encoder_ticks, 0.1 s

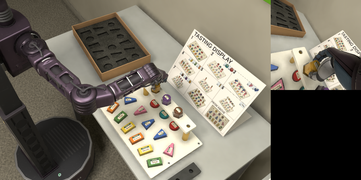R joints 96 95 -96 87 107 -57 -33, 411 -503 151, 0 -2 -100, 95 32 -1, 31, tips 11 17 104, 20 61 105, 5 61 105, -9 36 47, -18 35 43. Torso joints 692. Base. Camera -208 -1017 1119, 43 45 -78, 72 -69 0
3142,3133,950,3034,3271,1398,1670,31,11,17,104,20,61,105,5,61,105,-9,36,47,-18,35,43,692,0,0,2048

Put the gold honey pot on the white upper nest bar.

3127,3136,939,3049,3253,1433,1693,16,12,35,100,19,51,103,5,52,102,-9,36,46,-18,35,43,692,0,0,2048
